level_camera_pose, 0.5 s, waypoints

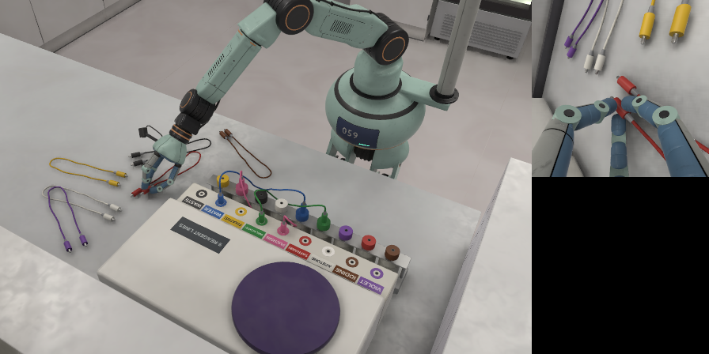R -308 999 981, -52 65 -55, 44 76 47, 10, tips 0 -13 146, 12 3 148, -13 5 147. Base. Camera 1027, 1 70 71, 100 -1 0
R423750495448565445544576547010t500500500i500500500m500500500 B500500500

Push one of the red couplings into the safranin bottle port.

R436707505446559440525579556000i491500496m509497496
